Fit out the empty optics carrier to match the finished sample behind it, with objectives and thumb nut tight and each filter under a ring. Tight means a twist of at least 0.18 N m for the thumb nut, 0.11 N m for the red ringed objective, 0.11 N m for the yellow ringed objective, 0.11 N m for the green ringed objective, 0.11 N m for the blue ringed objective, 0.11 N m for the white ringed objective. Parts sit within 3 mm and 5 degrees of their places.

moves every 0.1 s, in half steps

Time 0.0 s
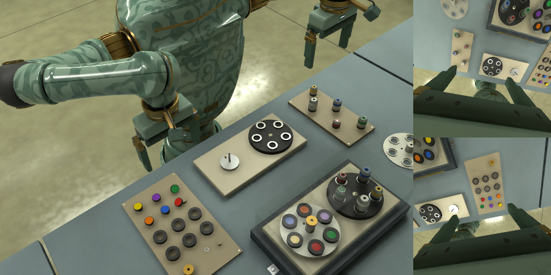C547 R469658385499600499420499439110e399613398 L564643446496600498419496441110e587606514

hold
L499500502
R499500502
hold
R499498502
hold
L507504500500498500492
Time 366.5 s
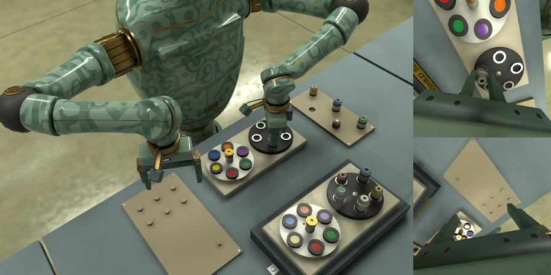C547 R466683385499600500401499487108e395626394 L529708438500600504506496600027e584638486

L501498503500578500500
L501498503500578500500
L499498502500578500500
L499498502500578500500
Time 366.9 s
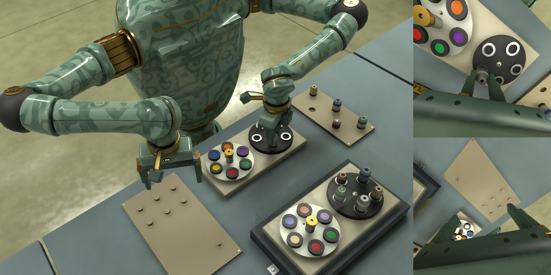C547 R466683385499600500401499487108e395626394 L529708440502600503560496580027e585644486

L500498500500580500500
L500498500500580500500
L502498501500578500500
L502498501500578500500
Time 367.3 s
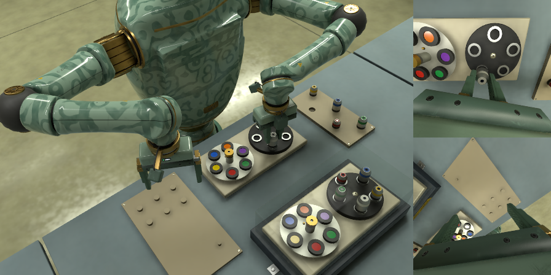C547 R466683385499600500401499487108e395626394 L530708441504600502595496532027e585649486

L500498500500578500500
L500498500500578500500
L500498500500580500500
L500498500500580500500
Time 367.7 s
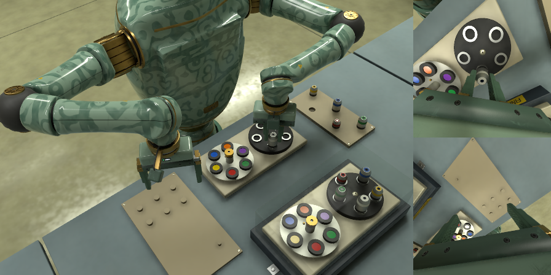C547 R466683385499600500401499487108e395626394 L531708442504600499596496473027e585654487

L500498500500578500500
L500498500500578500500
L500498500500578500500
L499498502500580500500
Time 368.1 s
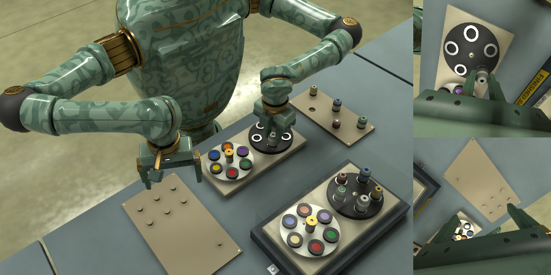C547 R466683385499600500401499487108e395626394 L533708441503600497564496424027e584659487

L499498502500580500500
L499498502500578500500
L499498502500564500500
L499498502500534500500
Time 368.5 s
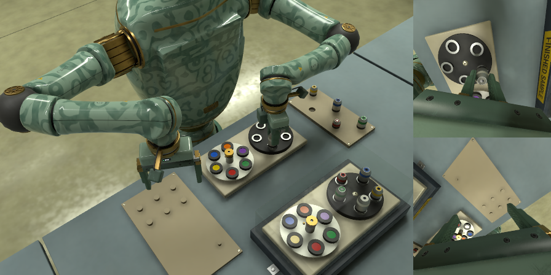C547 R466683385499600500401499487108e395626394 L534708440501600496514496401027e584664488

hold
hold
L499498502500500500515
hold
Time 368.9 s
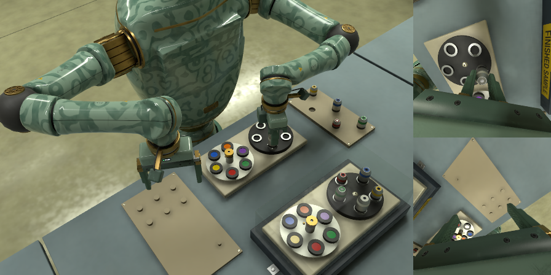C547 R466683385499600500401499487108e395626394 L534708440501600496510496401032e584664488

hold
hold
L500500500
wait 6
L499500502500488500500
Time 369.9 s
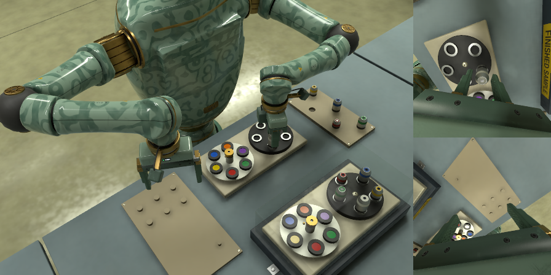C547 R466683385499600500401499487108e395626394 L534708440501600496511496401042e584664488

L499500502500464500500
L502498501500446500500
L502498501500440500500
L499498502500438500500
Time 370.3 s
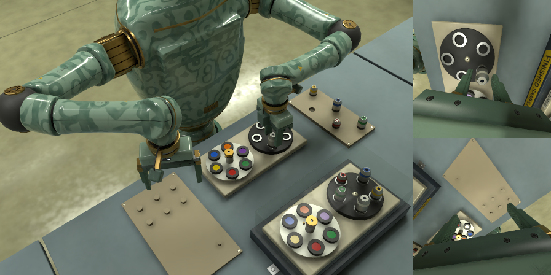C547 R466683385499600500401499487108e395626394 L533708441502600497549496413042e584660487

L499500502500438500500
L500500500500440500500
L500498500500440500500
L499498502500438500500
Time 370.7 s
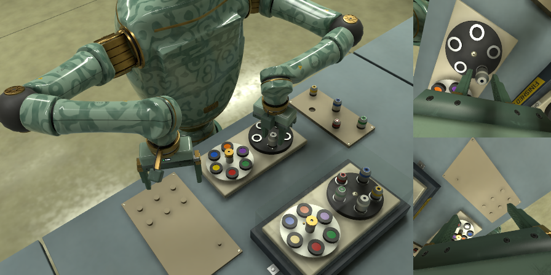C547 R466683385499600500401499487108e395626394 L532708441504600498583496444042e585656487

L499498502500438500500
L500500500500440500500
L500498500500440500500
L499498502500440500500
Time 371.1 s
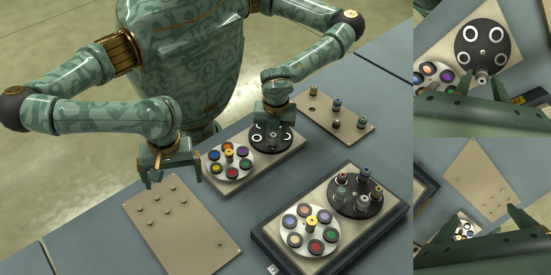C547 R466683385499600500401499487108e395626394 L531708441504600500599496487042e585652486

L499498502500440500500
L500500500500440500500
L500498500500438500500
L499498502500438500500
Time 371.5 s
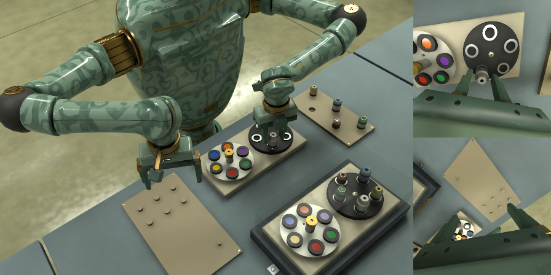C547 R466683385499600500401499487108e395626394 L530708441503600502594496533042e585648486

L499498502500440500500
L499500502500440500500
L497500501500438500500
L497498501500438500500
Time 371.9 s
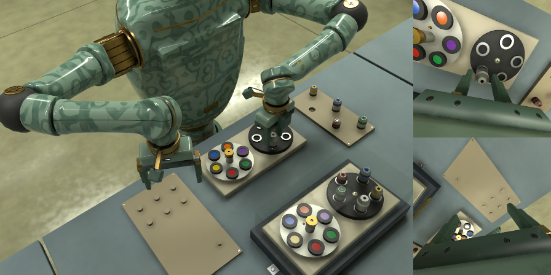C547 R466683385499600500401499487108e395626394 L529708440502600503569496572042e585644486

L500498500500440500500
L502498501500440500500
L500500500500438500500
L500500500500440500500
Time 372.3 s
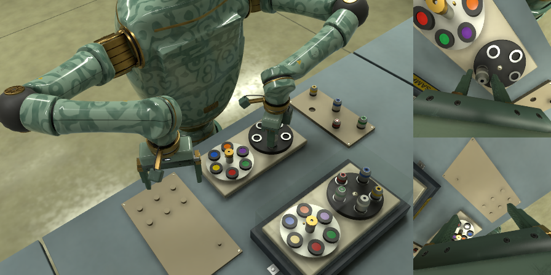C547 R466683385499600500401499487108e395626394 L529708439500600504530496595042e584640486

L500498500500440500500
L499498502500440500500
L499498502500450500500
L501498503500474500500
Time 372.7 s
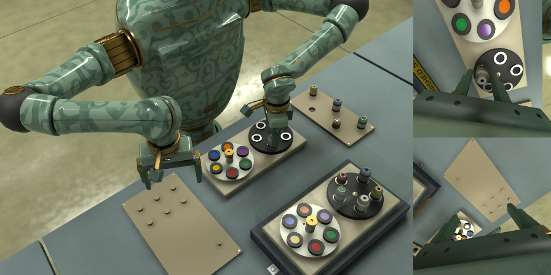C547 R466683385499600500401499487108e395626394 L529708438499600504491496600042e584636486

L499500502
hold
hold
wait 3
L500498500500500500493
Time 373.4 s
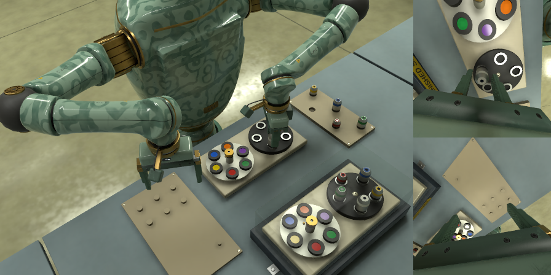C547 R466683385499600500401499487108e395626394 L529708438499600504490496599042e584636486

hold
L500498500500500500493
hold
L499500502500500500493
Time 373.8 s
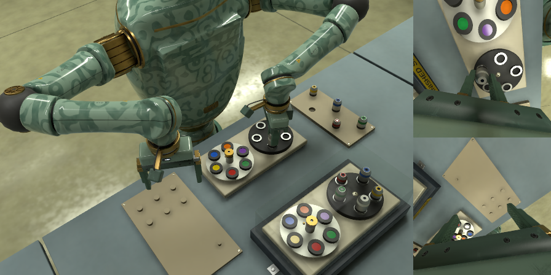C547 R466683385499600500401499487108e395626394 L529708438499600504490496599030e584636486

hold
hold
hold
L500500500500500500493
L500500500500500500504
hold
hold
hold
hold
hold
L499500502
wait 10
L500498500
hold
hold
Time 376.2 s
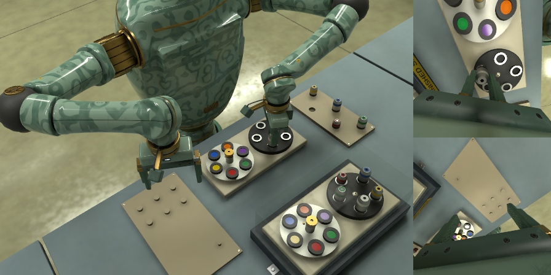C547 R466683385499600500401499487108e395626394 L529708438499600504490496599027e584636486

L500498500500516500500
L499498502500546500500
L499498502500570500500
L499498502500578500500
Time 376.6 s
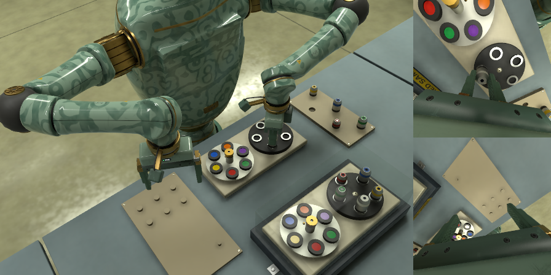C547 R466683385499600500401499487108e395626394 L529708439500600504528496596027e584639486

L500498500500578500500
L500498500500578500500
L500498500500580500500
L502498501500580500500
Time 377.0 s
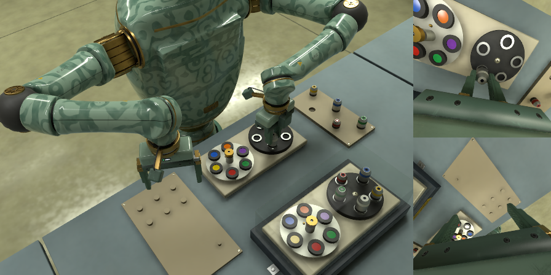C547 R466683385499600500401499487108e395626394 L529708440503600503577496563027e585644486

L502498501500578500500
L502498501500578500500
L500498500500580500500
L500498500500578500500
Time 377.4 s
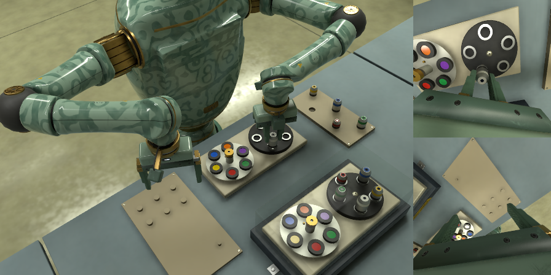C547 R466683385499600500401499487108e395626394 L530708441504600501600496509027e585649486

L500498500500578500500
L500498500500578500500
L502498501500578500500
L502498501500580500500
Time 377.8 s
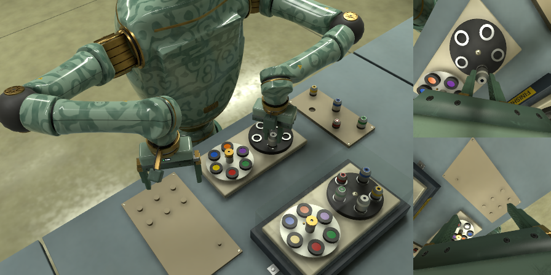C547 R466683385499600500401499487108e395626394 L532708441504600499587496452027e585654486

L500498500500580500500
L499498502500580500500
L499498502500578500500
L499498502500578500500
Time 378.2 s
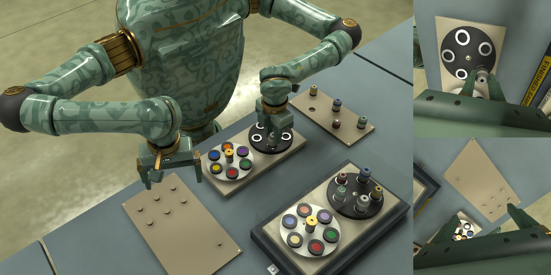C547 R466683385499600500401499487108e395626394 L533708441503600497545496411027e584659487

L499498502500578500500
L499498502500564500500
L499498502500534500500
hold
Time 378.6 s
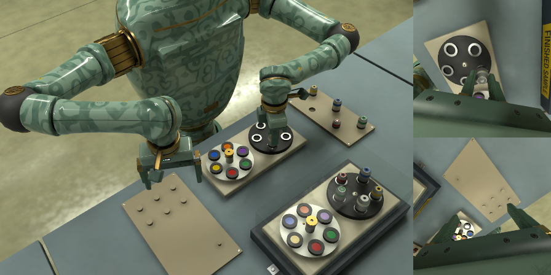C547 R466683385499600500401499487108e395626394 L534708440501600496509496401027e584663487

hold
L499498502500498500515e502492501
Le502492501
L499498502500500500500
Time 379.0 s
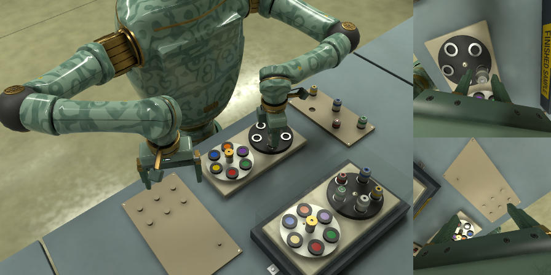C547 R466683385499600500401499487108e395626394 L534708440501600496510496401042e584662487

L500500500
hold
hold
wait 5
L501498503500500500493
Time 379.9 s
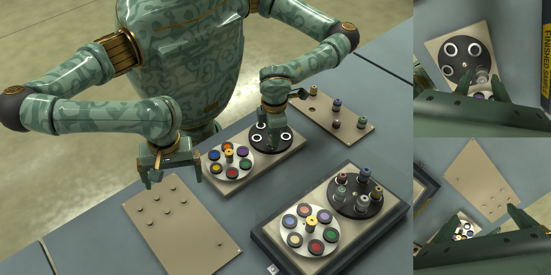C547 R466683385499600500401499487108e395626394 L534708440501600496510496401042e584662487

hold
L500500500500500500493
hold
L499500502500500500493
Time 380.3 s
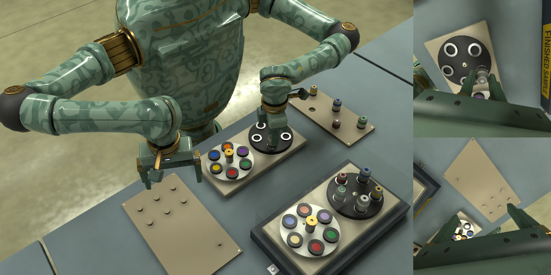C547 R466683385499600500401499487108e395626394 L534708440501600496510496401030e584662487

L499498502
hold
hold
L499498502500500500493
L499498502500500500504
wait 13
L499498502500500500515
hold
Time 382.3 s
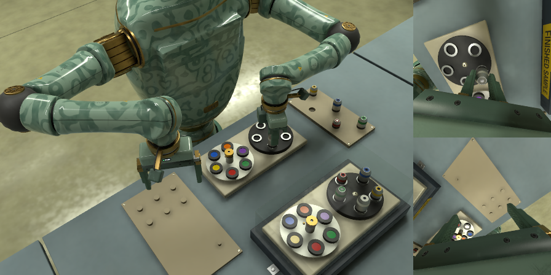C547 R466683385499600500401499487108e395626394 L534708440501600496510496401041e584662487

hold
L500500500
hold
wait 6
L500498500500488500500
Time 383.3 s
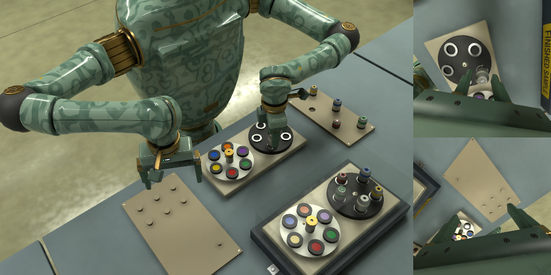C547 R466683385499600500401499487108e395626394 L534708440501600496510496401042e584662487

L500498500500464500500
L499500502498446499500
L501500503498440499500
L502498501499438502500
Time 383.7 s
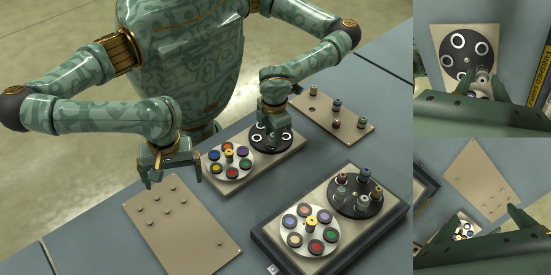C547 R466683385499600500401499487108e395626394 L533708441503600496543495410042e584659487

L500500500499438502500
L500498500498440499500
L499498502498440499500
L499498502500438500500
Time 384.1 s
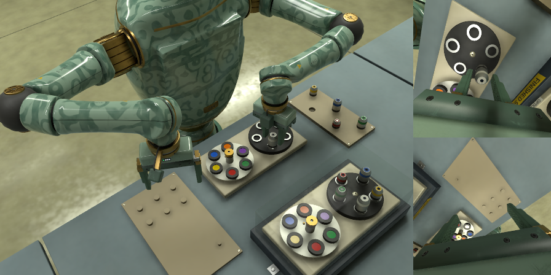C547 R466683385499600500401499487108e395626394 L532708441504600497579495439042e585654487

L499500502499438502500
L500500500497440501500
L499500502500440500500
L499498502500438500500
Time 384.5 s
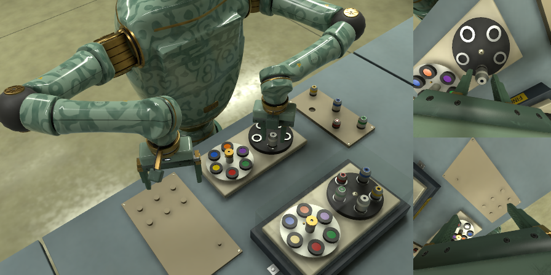C547 R466683385499600500401499487108e395626394 L531708442505600499598495481042e585650486

L500498500500438500500
L500498500498440499500
L500498500498440499500
L502498501500440500500
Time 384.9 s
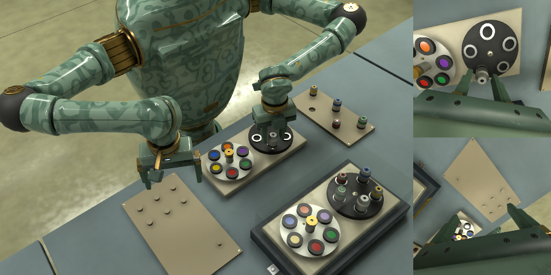C547 R466683385499600500401499487108e395626394 L530708441506600500596494528042e585646486

L499500502499440502500
L500500500497438501500
L500498500498438499500
L499498502500440500500
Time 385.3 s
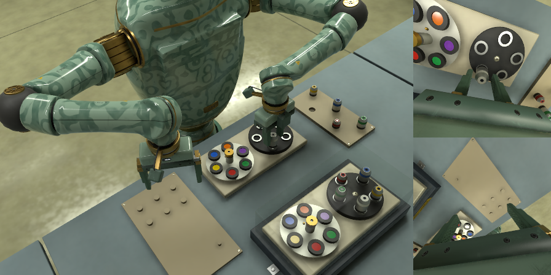C547 R466683385499600500401499487108e395626394 L529708440505600502573495568042e584642486

L499498502500440500500
L500500500500440500500
L500500500499440502500
L499498502497438501500
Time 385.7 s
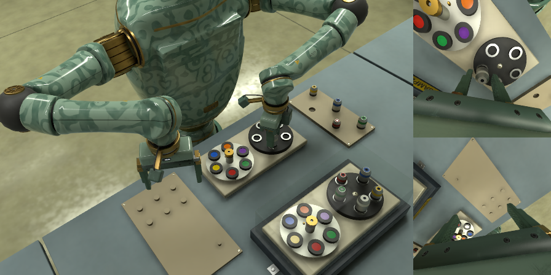C547 R466683385499600500401499487108e395626394 L529708439503600503536496593042e584638485

L499498502498438499500
L499500502500440500500
L500498500500452500500
L499498502500476500500
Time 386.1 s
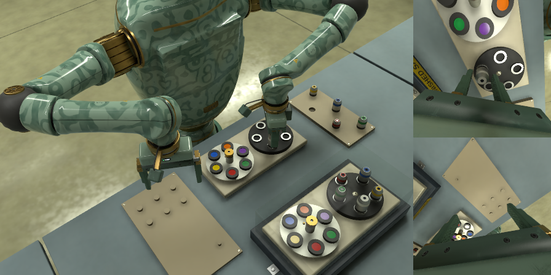C547 R466683385499600500401499487108e395626394 L529708438502600504493497600042e583634485

hold
L499500502500500500500
L500500500
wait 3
L500498500500500500493
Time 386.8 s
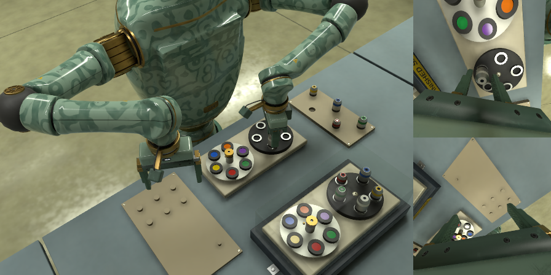C547 R466683385499600500401499487108e395626394 L529708438502600504490497599042e582634485

hold
hold
L499500502500500500493
hold
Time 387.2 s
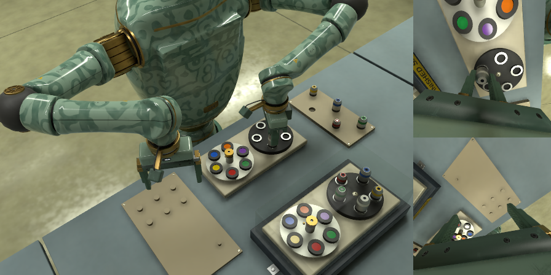C547 R466683385499600500401499487108e395626394 L529708438502600504490496599028e582634485

L500500500500500500493
hold
L500498500500500500493
L500498500500500500504
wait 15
L499498502
hold
hold
hold
hold
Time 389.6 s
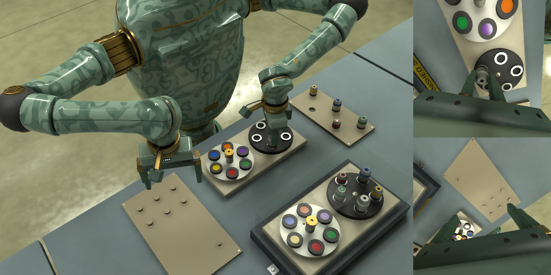C547 R466683385499600500401499487108e395626394 L529708438502600504490496599027e582634485

L499498502500506500500
L499498502500518500500
L499498502500528500500
L499498502500530500500
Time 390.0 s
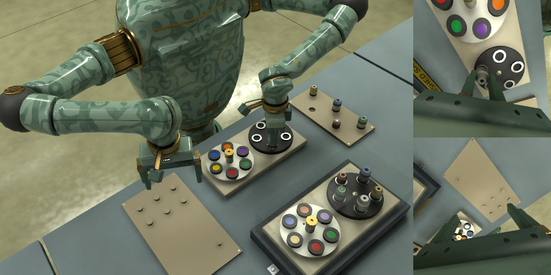C547 R466683385499600500401499487108e395626394 L529708438502600503505496600027e583635485

L499498502500530500500
L499498502500530500500
L499498502500530500500
L501498503500532500500
